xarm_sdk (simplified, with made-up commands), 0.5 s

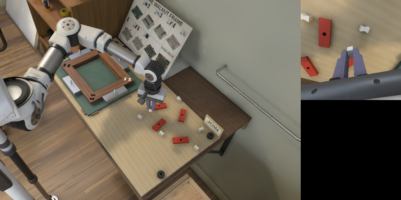R 712 -98 76, 0 0 -100, -60 80 0, 11. Base. Camera 260 -658 1028, 39 49 -78, 82 -58 5
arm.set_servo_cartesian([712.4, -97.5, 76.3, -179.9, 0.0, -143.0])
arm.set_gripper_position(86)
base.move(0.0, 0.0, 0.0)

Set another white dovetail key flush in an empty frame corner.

arm.set_servo_cartesian([677.5, -59.6, 104.6, -179.8, 0.1, -157.9])
arm.set_gripper_position(3)
